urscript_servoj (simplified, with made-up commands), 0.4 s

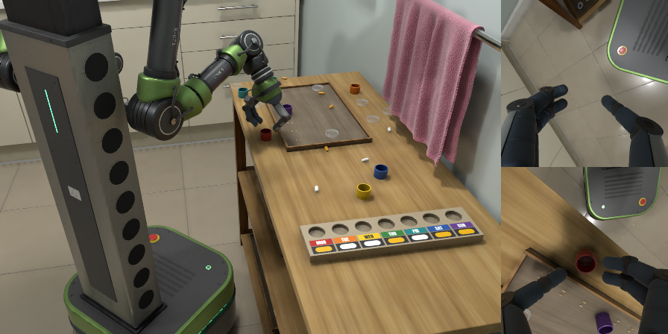R joints 2 -27 133 -40 -102 -100, 283 -294 799, 1 2 -100, 2 100 2, 46, tips 0 -32 130, 12 31 130, -12 30 131. L joints 8 -43 123 0 -99 1, 188 236 687, 34 5 -94, -93 -14 -34, 49, tips 0 34 146, 12 -33 147, -12 -33 147. Torso joints 577. Base. Camera -733 -982 1482, 67 49 -55, 58 -81 -3
right: servoj([0.0369, -0.4684, 2.3130, -0.6907, -1.7725, -1.7508])
right: rq_move(163)
right: set_thumb([0.000, -0.032, 0.130])
right: set_index([0.012, 0.031, 0.130])
right: set_middle([-0.012, 0.030, 0.131])
left: servoj([0.1377, -0.7572, 2.1448, 0.0022, -1.7359, 0.0089])
left: rq_move(155)
left: set_thumb([0.000, 0.034, 0.146])
left: set_index([0.012, -0.033, 0.147])
left: set_middle([-0.012, -0.033, 0.147])
set_torso([0.577])
set_base([0.000, 0.000, 0.0000])

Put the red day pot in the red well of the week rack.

right: servoj([0.0397, -0.4715, 2.2402, -0.6766, -1.7173, -1.7075])
right: rq_move(162)
right: set_index([0.012, 0.031, 0.131])
right: set_middle([-0.012, 0.031, 0.131])
set_base([0.000, 0.000, 0.0006])
